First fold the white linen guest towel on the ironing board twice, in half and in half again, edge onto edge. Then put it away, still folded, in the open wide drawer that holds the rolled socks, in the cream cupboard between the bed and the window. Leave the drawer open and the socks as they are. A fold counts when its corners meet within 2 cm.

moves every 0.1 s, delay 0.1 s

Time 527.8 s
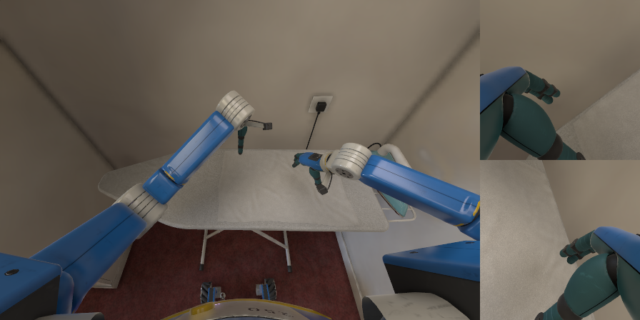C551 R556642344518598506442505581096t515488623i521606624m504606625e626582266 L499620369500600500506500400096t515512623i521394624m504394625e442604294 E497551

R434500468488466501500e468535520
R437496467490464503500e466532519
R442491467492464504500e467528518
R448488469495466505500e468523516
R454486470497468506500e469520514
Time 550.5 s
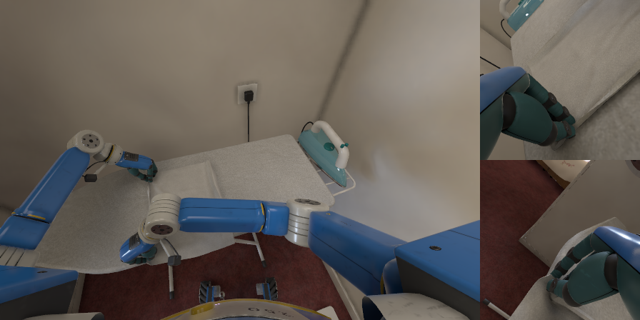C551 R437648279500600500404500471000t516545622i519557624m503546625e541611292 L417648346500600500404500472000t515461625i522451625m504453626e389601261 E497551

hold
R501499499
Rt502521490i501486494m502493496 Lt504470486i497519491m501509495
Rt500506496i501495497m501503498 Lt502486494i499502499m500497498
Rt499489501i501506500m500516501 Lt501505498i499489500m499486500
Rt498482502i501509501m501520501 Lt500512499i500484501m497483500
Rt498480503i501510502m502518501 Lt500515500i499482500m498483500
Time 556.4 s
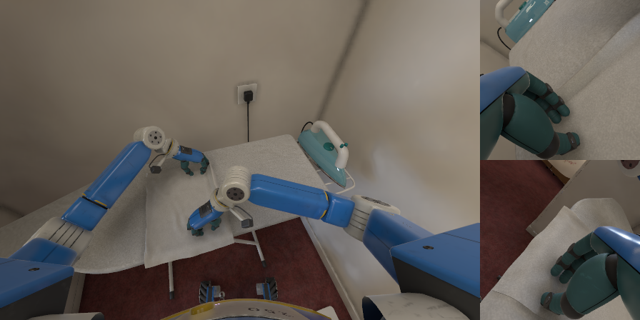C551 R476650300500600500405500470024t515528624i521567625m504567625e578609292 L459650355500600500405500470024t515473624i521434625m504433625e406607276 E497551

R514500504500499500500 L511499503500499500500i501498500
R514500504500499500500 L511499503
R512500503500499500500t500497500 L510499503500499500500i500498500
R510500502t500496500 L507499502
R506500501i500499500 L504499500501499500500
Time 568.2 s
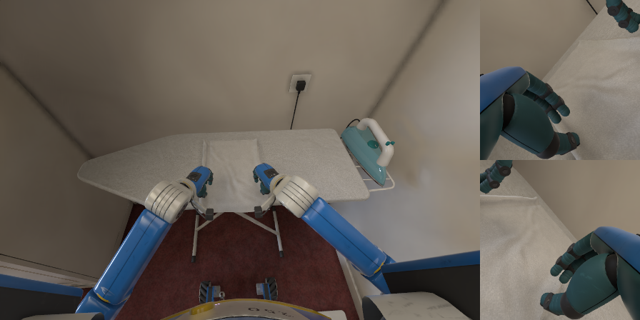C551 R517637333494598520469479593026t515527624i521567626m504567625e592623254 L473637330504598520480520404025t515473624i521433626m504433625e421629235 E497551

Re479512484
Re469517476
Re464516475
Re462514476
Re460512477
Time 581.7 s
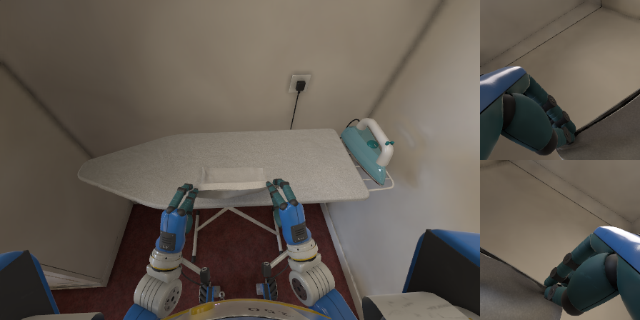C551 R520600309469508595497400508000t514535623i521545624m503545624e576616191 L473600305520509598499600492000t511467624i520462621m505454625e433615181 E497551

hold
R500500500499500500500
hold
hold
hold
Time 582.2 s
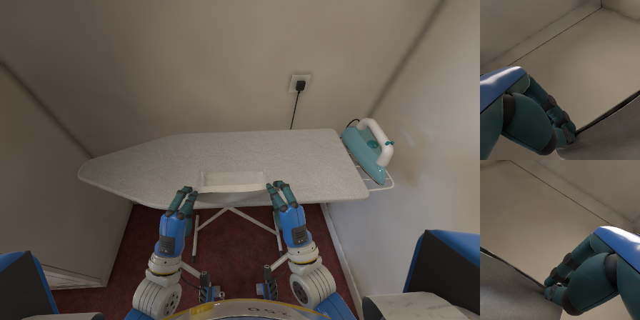C551 R520600309469509595497400509000t514536623i521545624m503545624e575616190 L473600305520508598499600492000t511467624i520462621m505454625e433614180 E497551

hold
L500500500
hold
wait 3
R500500502498500499500 L499501503497500501500
R500502505495500498500 L499503507495500501500
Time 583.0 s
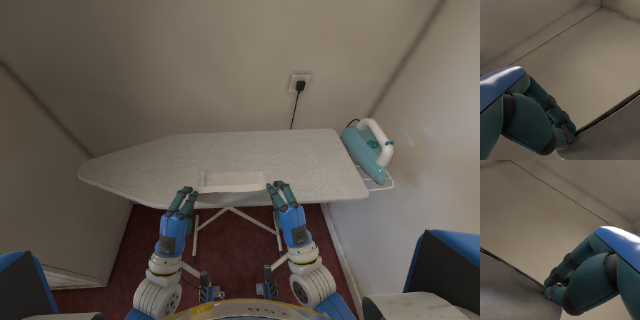C551 R520600309469509595497400508000t514535623i521545624m503545624e575616190 L473600305520508598498600492000t511467624i520462621m505454625e433614180 E497551

R500505508492500498500 L499504511492500502500
R500507510490501497500 L499506515489500502500
R499509513487501496500 L498509519486500503500
R498511515484500495500 L498511521484500504500
R498512516482500494500 L498512522482500504500
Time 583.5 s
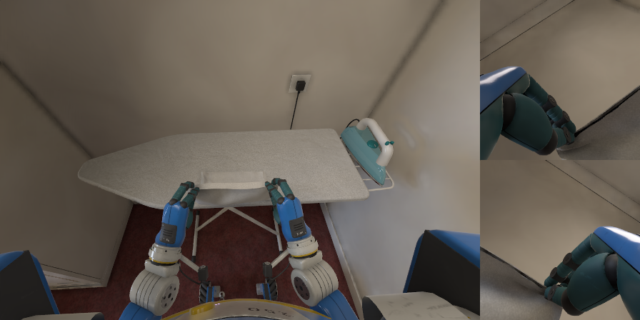C551 R520605314470527592492404526000t514536623i521545624m503545624e570617190 L472605312520527594495596474000t511467624i520462621m505454625e436617183 E497551

R499514518481500494500 L498514523481500504500
R499514519481500494500 L498514523480500504500
R499515521481500493500 L498515523480500505500
R499515521481500493500 L498515522480500505500
R499515522480500493500 L499515522480500505500
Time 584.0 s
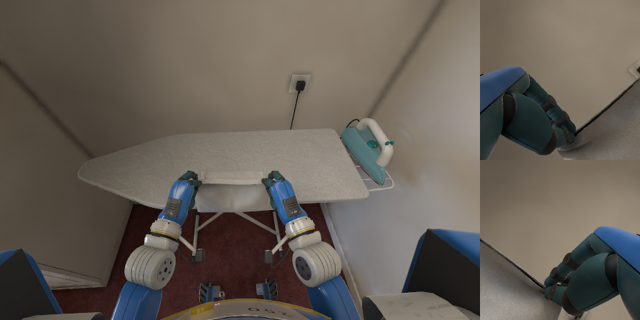C551 R519614323474557578482418554000t514536623i522546624m503545624e558622197 L471614323517557580488582444000t511467624i520462620m505454625e446624194 E497551

R499515522480500494500e477516535 L499515521480500505500e509516538
R499515522481500494500e491517542 L499516521480500505500e494516544
R499516521481500493500e503517547 L499516521480499505500e483514549
R500517521480501493500e511515553 L499517520480499505500e477512552
R500517521480501493500e518513557 L499517520480500505500e472508555
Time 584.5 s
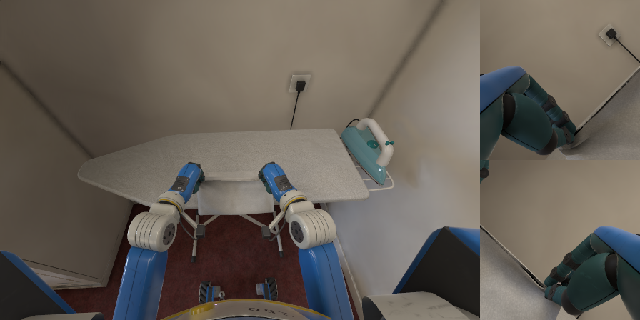C551 R518623333482582554474443578000t514536623i522546624m503545624e554630218 L471623332512582556483557420000t511467624i520463620m505454625e443631215 E497551

R500517520481500493500e522509559 L499518519480500505500e469503557
R500518519481500493500e524504559 L499518519480500505500e469498558
R500519519481500494500e525500559 L498519518480500505500e476495555
R500519518481500494500e525495559 L498519518480500504500e479491554
R500520518481500493500e524490559 L499520517480499505500e485490551
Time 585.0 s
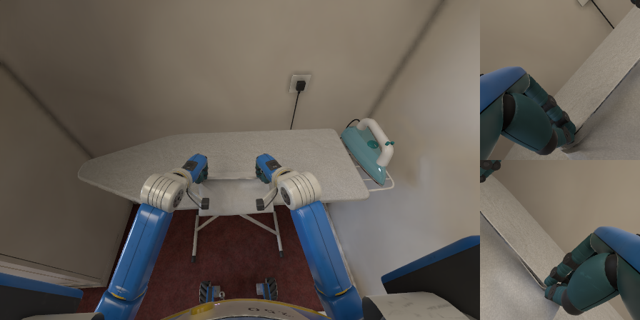C551 R517634341491597524469475592000t514536623i522546624m503545624e565632246 L471634341506597525480525405000t511467624i520463620m505454625e430630242 E497551

R501519516481501493500e517487555 L498519516480499505500
R501519515481500493500e506487547 L498519515480500505500
R501517513482500494500e502487542 L499518513481500504500m500510494
R501516511483500494500e503486538 L499516510483500504500
R501513508486500495500e501487531 L498512507486500504500
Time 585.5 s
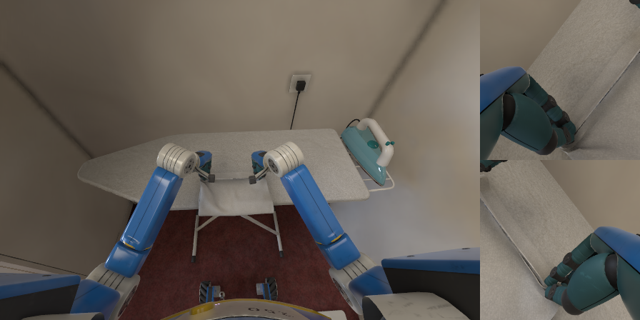C551 R517644347502600492469508595000t514537623i522546624m503545624e569626269 L470644347499600491480491402000t511466624i520463620m505454625e431626262 E497551

R501509506489500496500 L498509506488501503500e498489524
R502506503492500497500 L498507503491500502500e493489520
R502504502494500498500 L497504502494500502500e492491515
R501502501
R502500500499500499500
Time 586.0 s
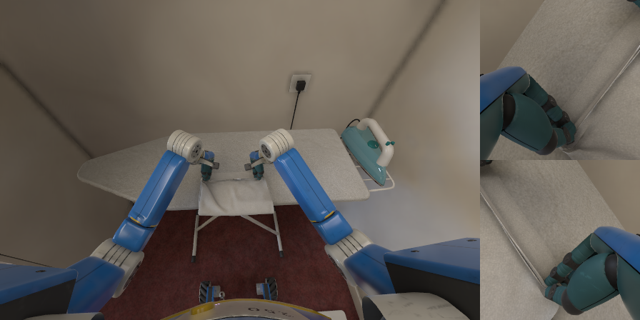C551 R517648349507597476470525592000t514537623i522546624m503545624e567623276 L470648349495597475480475405000t511466624i520463620m504454625e429622269 E497551

L498500499
hold
R502500499
hold
R502500502 L497499502
R502500507 L497499507
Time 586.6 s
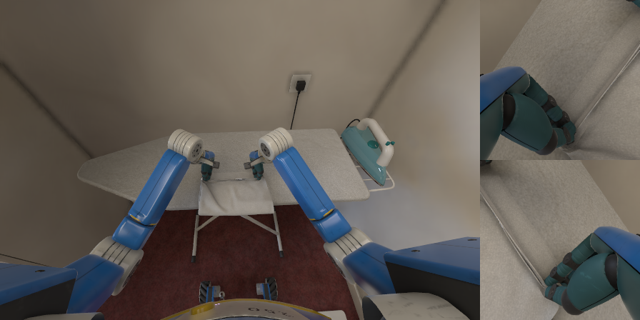C551 R517648350508597475470526592000t514537623i522546624m503545624e567622276 L470648349495597475480474405000t511466624i520463620m504454625e429622269 E497551

R502499508 L497499508
hold
hold
hold
R502499499
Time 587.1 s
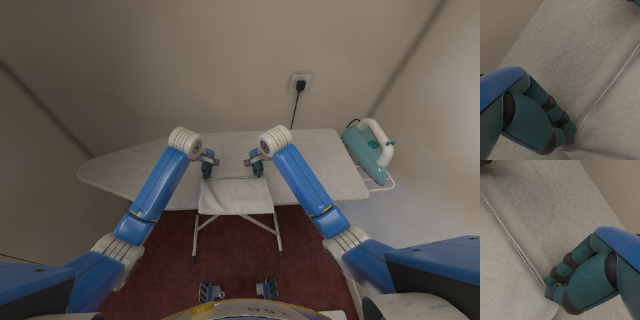C551 R517648352508597475470526592000t514537623i522546624m503545624e566622278 L470648351495597475480474405000t511466624i520463620m504454625e430621271 E497551

hold
R502500500
Rt504524490 Lt507471488
R502500500t503518493i497488494m502497497 L497499501t506476491i500503498m500504496
R502499501t502503499i499505500m501511501 L497499502t505492497i501486504m500490499
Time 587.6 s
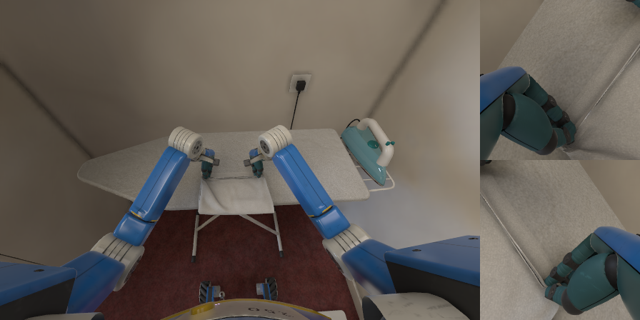C551 R517648352508597475470526592000t515537623i522546624m503545624e566622278 L470648351495597475480475405000t511467624i520463620m504454625e430621271 E497551

R502499503t500490501i499519501m500518501 L497499503t504507500i502470506m500479500
R501499505t500486502i499521501m500523502 L498499504t505510501i501472505
R500499506t500486502i498519500m500516500 L499499506i501481501m500485501
R499499507t500493501i499509500m501508500 L500499507i500491500
R500499507t500498500i499502500 L499499507t500502500i500496500
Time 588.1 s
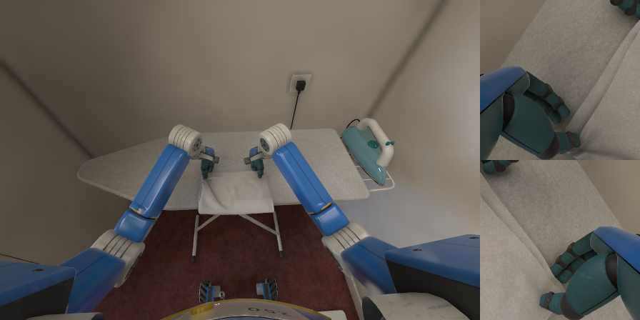C551 R517648355508597475470526592031t515524624i521570625m504569625e566621280 L470648354495597475480474405028t515475625i521432625m504431625e430619273 E497551

R499498507 L500498507
R499497507t500501500 L500497508
R499496508 L500496508
R500491508 L500491508
R500485507 L500484507
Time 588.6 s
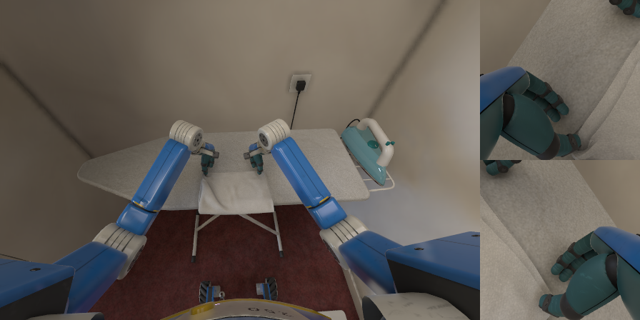C551 R517647359508597475470526592030t515524624i521569625m504570626e565619283 L469647359495597475480474405030t515476624i521431625m504430625e431617277 E497551

R500478503 L500478502
R501474498 L500475497
R501480496 L500480496
R500490497
hold
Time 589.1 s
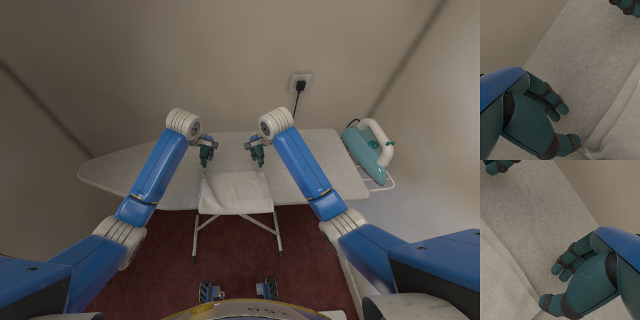C551 R517638360508597476470526592030t515524624i521569625m504570626e565617286 L469638359495597475480475405030t515476624i521431625m504430625e431615280 E497551

hold
hold
R500498488503500501500t500490500i500510500m500509500 L500498488503500500500t500509500i500491500m500491500
R501498477507500502500t500480500i500520500m500517500 L501498476506500499500t500520500i500480500m500482500
R502498465510500503500m500517500 L502499463510500498500m500482500
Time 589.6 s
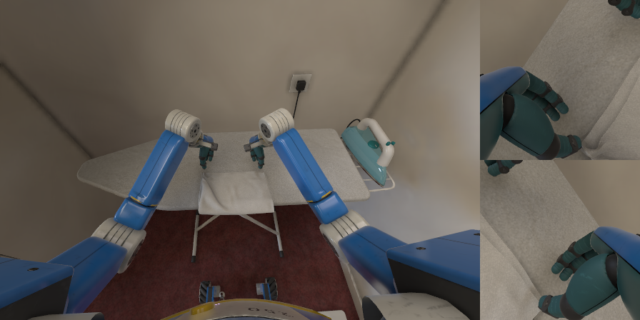C551 R517638355507598480469522593047t515516625i521578626m504578626e566619281 L469638354495598479480478404047t515484625i521422626m504422625e429618275 E497551

R503498457512500504500m500511500 L503498455513500497500
R503500449515500505500 L503500447516500497500
R504501445517500505500 L503501443517500496500
R503502445518500505500m500501499 L503502442518500496500
R503503448519500506500 L503502445519500495500
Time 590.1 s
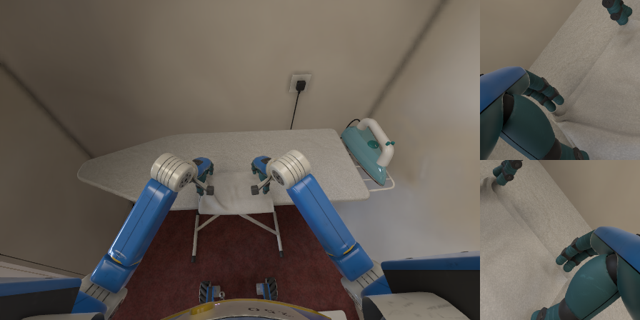C551 R518639333498600507469493595070t515504624i521589625m504589626e577629251 L471639331501600506480507402070t515496624i521411625m504411625e422628243 E497551

R503503455519500506500 L503503453520500495500
R503504462519500506500 L502504461520500496500
R502505471519500506500 L501505469520500496500
R501506477519500507500 L501505477520500496500
R501507483519500506500 L500507483519500496500
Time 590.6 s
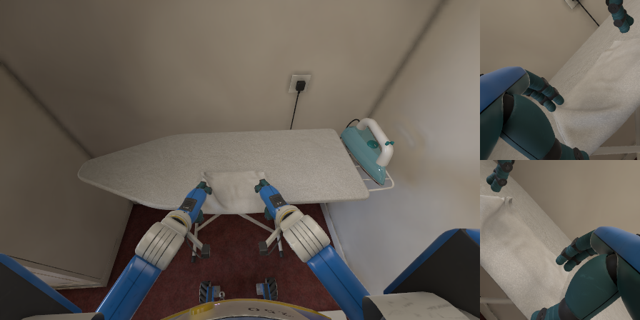C551 R519641317487591539472459587070t515504624i521589625m504589625e585624215 L472641314508591541482542411070t515496624i521411625m504411625e419624205 E497551

R502509487519500506500 L500510487519500496500
R501511490520500506500 L500512489520500495500
R501513490520499506500 L500513490520501495500
R500514491520499506500 L500514491520501496500
R500515492519499506500 L500514493520500496500
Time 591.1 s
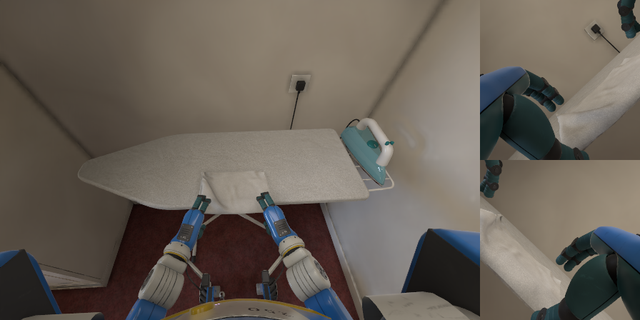C551 R519646312478571567478429567070t515504624i521589625m504589625e568617190 L473646310514571569485570430070t515496624i521411625m504411625e437617182 E497551

R500515494519500507500 L501514494520500496500
R500513496519500507500e455499501 L501513496520500496500e547499505
R500512498520500507500e479506511 L501512498520500495500e524506513
R501510500520500506500e497512517 L500510499520500495500e505512518
R501509500519500506500e505515522 L499509500520500496500e494515521
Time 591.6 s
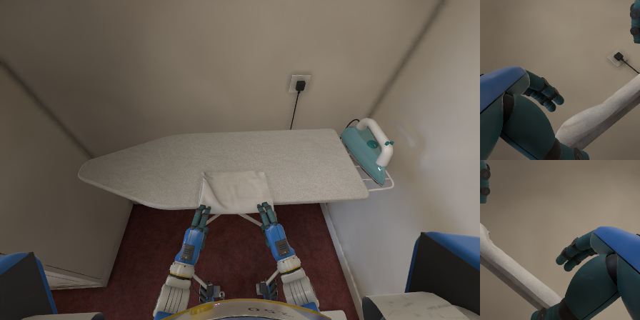C551 R519652311472545585486411543070t515504624i521589625m504589625e549616188 L473652308518545587491589456070t515496624i521411625m504411625e458616182 E497551

R500509500519500506500e511517525 L499509500520500496500e487517525
R500509500518500506500e513518529 L499510501519500496500e485518528
R500508501517500505500e512517531 L500509501517500496500e485517529
R500507502515500504500e511515529 L500506501515500497500e486514527
R500505502512500504500e511512527 L500505501512500497500e487512525
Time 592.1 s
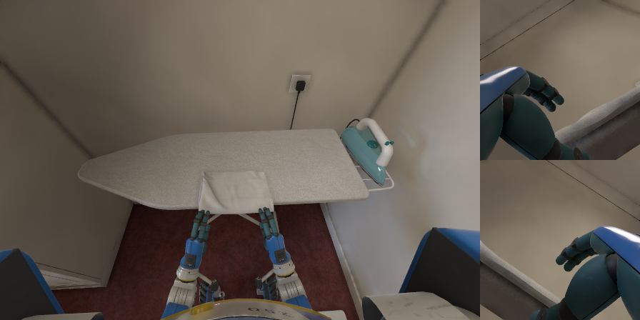C551 R519656311469510595496401510070t515504624i521589625m504589625e554625203 L473656308520510597498599490070t515496624i521411625m504411625e451625197 E497551

R500503501509500503500e509509521 L501503501509500498500e490509520
R500502500507500502500 L500502501507500499500
hold
hold
hold
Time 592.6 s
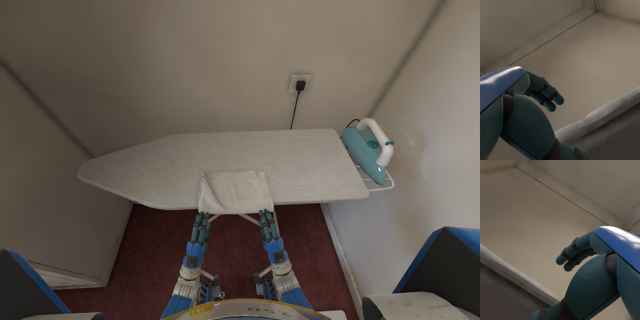C551 R519657311469500595500400500070t515504624i521589625m504589625e556628210 L473657309520500598500600500070t515496624i521411625m504411625e448628204 E497551

hold
R500498506t500503500i500498500m500499500e508502506 L500498506t500496500i500502500m500501500e492502505
R499496513t500514500i500492500m500496500e513504512 L500496513t500486500i500509500m500505500e486504511
R499495519t500504500i500498500m500499500e515505516 L499495519t500495500i500504500m500502500e484505515
R499494521t501515499i500491500m500494500e512504517 L499494521t501484499i500511500m500507500e486504516
